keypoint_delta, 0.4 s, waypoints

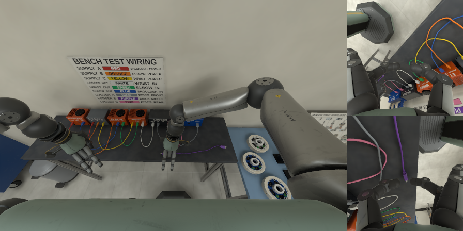R -29 651 261, -17 98 -6, -2 -6 -100, 19, tips 0 -19 129, 23 100 131, 0 18 131, -23 103 129. L -386 540 217, 17 98 5, -56 6 83, 19, tips 0 19 129, 23 -101 131, 0 -17 130, -23 -102 129. Base. Head 0 51. Camera 702, 0 78 63, 100 0 0

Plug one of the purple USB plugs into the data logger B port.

R496506500500500505500500496i500503498m500500500r500501500 L501499499498501505503501497t500501501i500497497m500500500r500500500 B500500500 E500499
